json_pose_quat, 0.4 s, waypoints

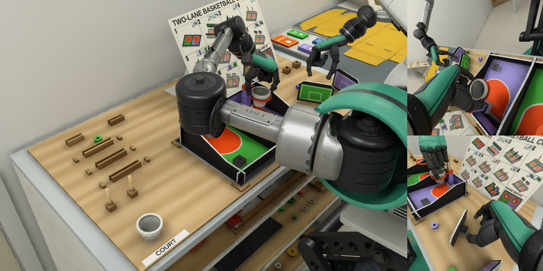R 424 -335 93, -21 40 -89, 89 45 0, 27, tips 15 17 124, 15 76 125, 7 44 74, -10 40 66, -21 39 60. L 464 -79 122, 10 -5 -99, 53 85 1, 33, tips 15 -14 124, 15 -80 125, 6 -44 65, -10 -41 57, -22 -41 52. Base. Camera -109 700 707, 57 -54 -62, -69 -72 0
{"right": {"position": [0.424, -0.335, 0.093], "rotation": [0.199, -0.509, -0.829, -0.122], "gripper": 0.027, "thumb": [0.015, 0.017, 0.124], "index": [0.015, 0.076, 0.125], "middle": [0.007, 0.044, 0.074], "ring": [-0.010, 0.040, 0.066], "little": [-0.021, 0.039, 0.060]}, "left": {"position": [0.464, -0.079, 0.122], "rotation": [0.053, 0.275, 0.960, -0.010], "gripper": 0.033, "thumb": [0.015, -0.014, 0.124], "index": [0.015, -0.080, 0.125], "middle": [0.006, -0.044, 0.065], "ring": [-0.010, -0.041, 0.057], "little": [-0.022, -0.041, 0.052]}, "base": [0.000, 0.000, 0.000]}

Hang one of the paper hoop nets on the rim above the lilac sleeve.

{"right": {"gripper": 0.028, "little": [-0.021, 0.039, 0.059]}, "left": {"rotation": [0.054, 0.273, 0.960, -0.010], "gripper": 0.031, "thumb": [0.014, -0.014, 0.124], "index": [0.015, -0.079, 0.125], "little": [-0.021, -0.041, 0.053]}, "base": [0.000, -0.001, 0.000]}
